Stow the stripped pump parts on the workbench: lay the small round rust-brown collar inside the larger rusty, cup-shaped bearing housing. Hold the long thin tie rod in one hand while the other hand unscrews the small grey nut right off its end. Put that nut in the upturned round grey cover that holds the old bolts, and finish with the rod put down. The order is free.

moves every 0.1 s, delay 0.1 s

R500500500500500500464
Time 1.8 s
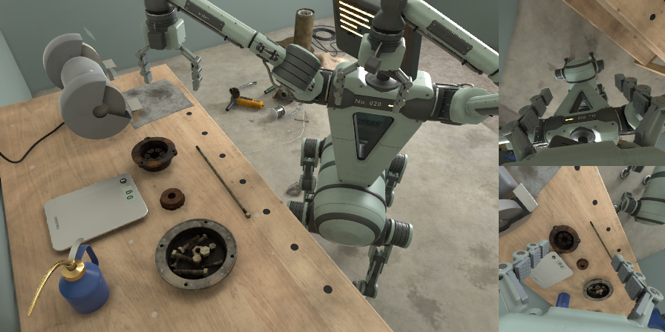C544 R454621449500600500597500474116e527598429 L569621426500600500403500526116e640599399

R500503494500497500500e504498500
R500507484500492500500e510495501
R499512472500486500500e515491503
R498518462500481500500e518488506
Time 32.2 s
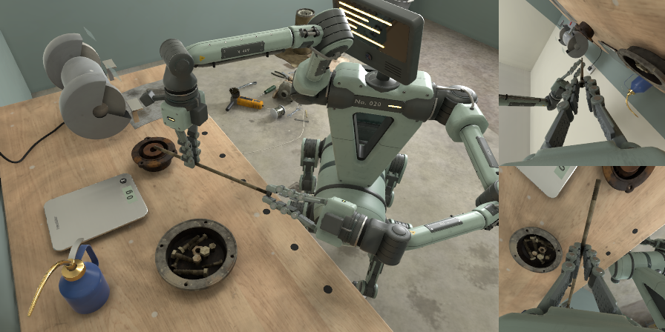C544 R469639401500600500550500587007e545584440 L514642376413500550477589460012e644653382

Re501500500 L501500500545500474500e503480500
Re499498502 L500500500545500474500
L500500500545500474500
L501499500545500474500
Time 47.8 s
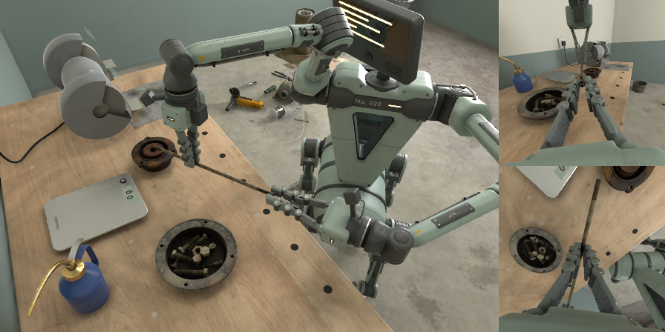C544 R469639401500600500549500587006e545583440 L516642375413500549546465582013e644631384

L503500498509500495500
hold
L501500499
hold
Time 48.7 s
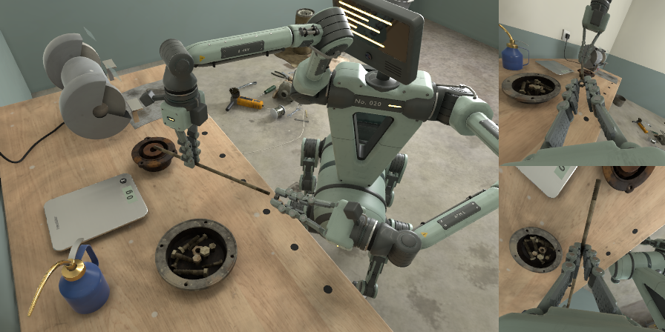C544 R469639401500600500549500587006e545583440 L519642373413501549542450576013e646630384

R503507514500509500500 L498500493476498507500
R506513524500515500500 L491500495469497508500
R508518529500518500500 L488500496466496509500e497491502
R508522530500519500500 L487500496466496509500
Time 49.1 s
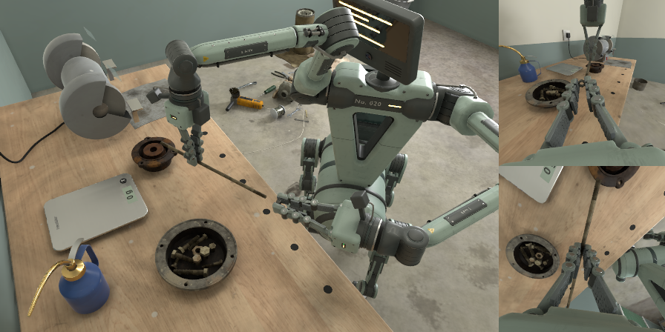C544 R471642407500600500561500579006e549583440 L519642370411509545543485589013e647629384

R508526530500518499500e515501501 L487500495466496509500
R508529529501516499500e512502500 L488500495466497509500
R507530527501512500500e510504498 L488501495466498507500
R506531523500508500500e508504497 L487502495466500505500
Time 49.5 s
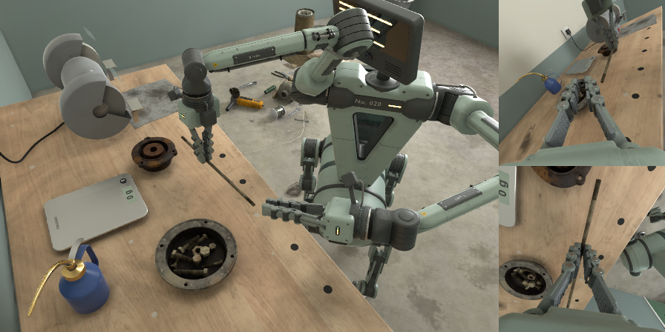C544 R474654421500600500580500560006e556584440 L513642367407517533537538585013e646627385

R506530520500506500500e504503497 L486503496465501503500
R505527517501504500500 L485503495465501502500
R503521510501502500500 L486502495466501502500
R501515504 L487503495468501502500
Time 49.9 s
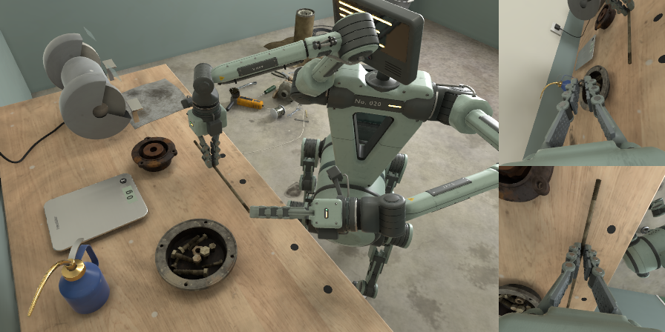C544 R477668430500600500586500551006e559586439 L507643365406527522534578552013e642624386

R500509501 L487503496467502502500
R500506500 L486503496466503501500
L485504495466504498500
L484506495466505496500
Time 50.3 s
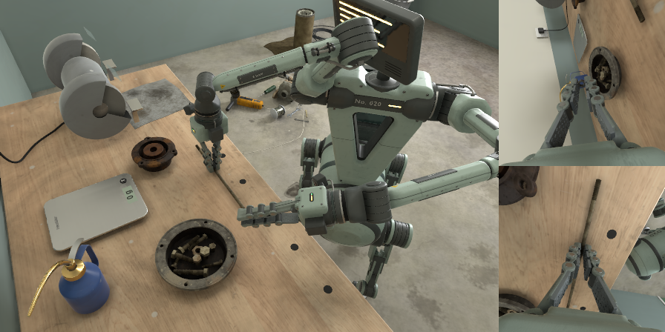C544 R477673431500600501586500551006e558587437 L500644363406533510533594504013e638622387

L484506495466506495500
L484505495466506495500
L484506495466506494500
L484506495466507494500
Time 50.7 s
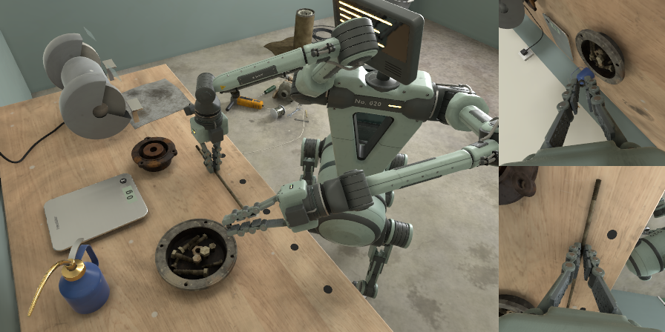C544 R477673431500600501586500551006e558587437 L493647361409542498537580453013e629618390

L481508494466507494500
L476510493467507493500
L469514492468508491500
R500500500499501499500 L466515491469508490500
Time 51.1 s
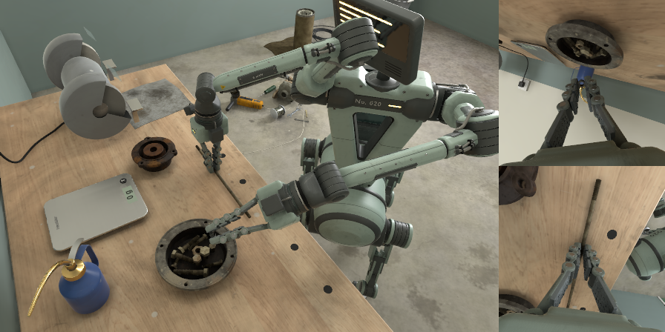C544 R477673431500600501586500551006e558587437 L484651358413547485536541416013e618616395

L472514493476506492500
R500500500500500500518 L480509495484504495500
L490505497491502498500
hold
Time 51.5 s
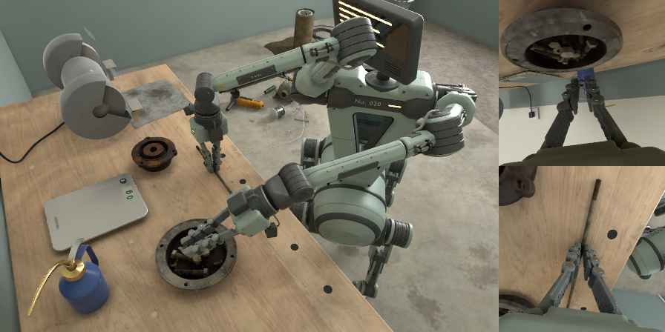C544 R477673431500600500587500550006e558587437 L472656355417550476529502404013e602622402

hold
hold
L500500500
hold
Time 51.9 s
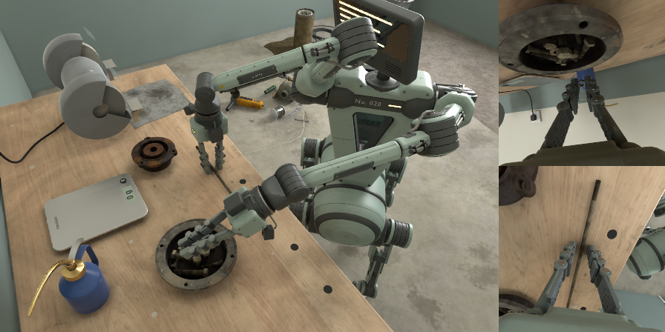C544 R477673431500600500587500550024e558587437 L471657355417550475529500404013e601623402

hold
hold
R500494500 L498504500
R500486500 L496509499
R500475500e504493509 L494513499
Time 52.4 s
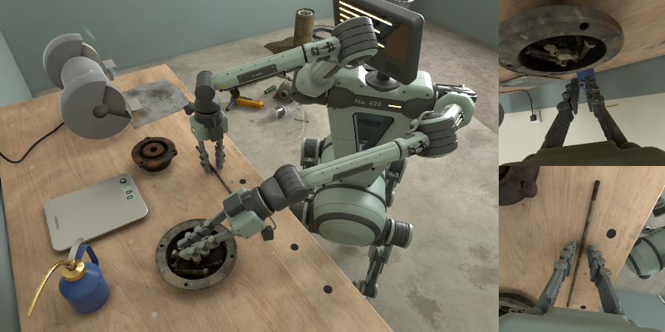C544 R477671431500600500586500550025e558587437 L471658355417550475528500404013e600623402

R500467500500500500535e505491511 L494515499
R500463500e504492510 L496514500
R500463500e503493509 L498513500
R500469500e502494508 L500510500
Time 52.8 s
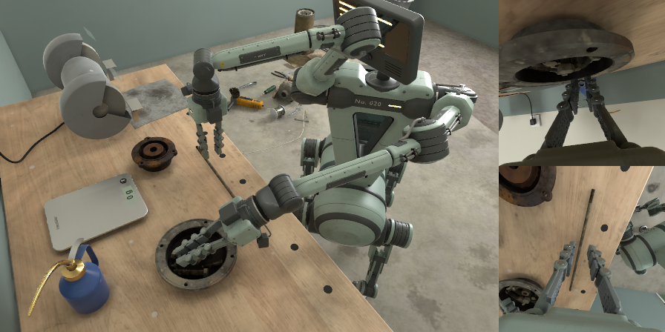C544 R477654431500600500587500550027e561583442 L468665354417550475529500404013e598629402

R500478500 L500507500500500499514
R500489500 L500504500500500499507
hold
R500500500
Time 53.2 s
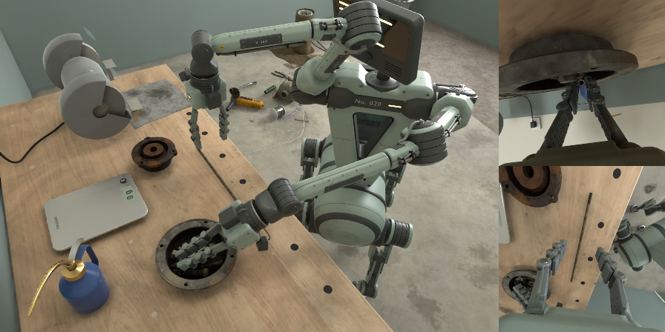C544 R477648431500600500587500550060e561582444 L468667355417550475528500404018e597629402

hold
hold
hold
hold
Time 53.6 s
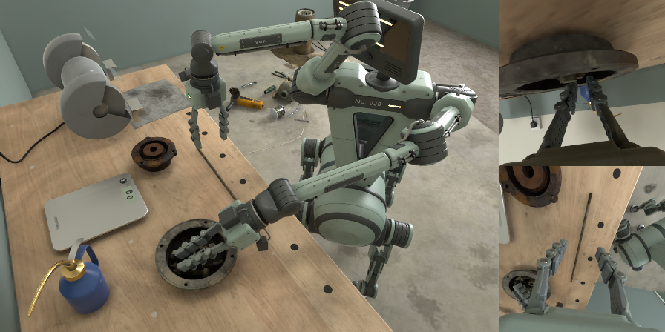C544 R477648431500600500586500550060e561582444 L468667355417550475528500404020e597629402

L501494500
L503487500
L506478502
L509472503500500500540
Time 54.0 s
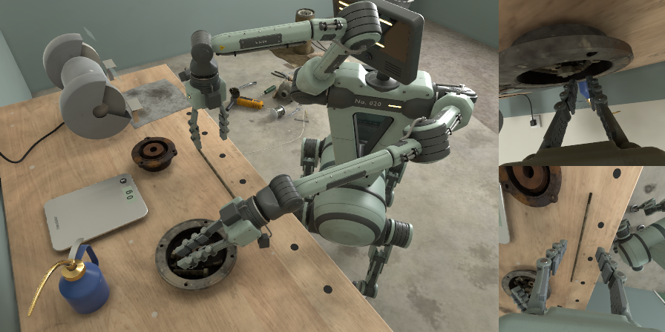C544 R477648431500600500586500550060e561582444 L469663355417550475529500404020e598628402

L515470503
L520471505
L525469506
L527468506e528468501
